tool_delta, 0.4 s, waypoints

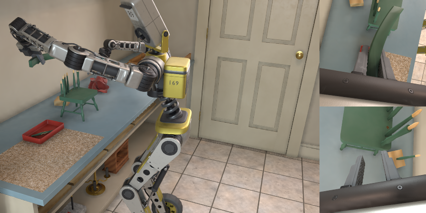R -370 603 1834, -44 74 -51, -87 -50 3, 34. L -546 439 1509, 17 85 50, 95 0 -32, 18. Base. Camera 798, 1 40 92, 100 -3 0

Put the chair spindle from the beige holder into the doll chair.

R449534505498501535500 L501500501500500500482 B500500500
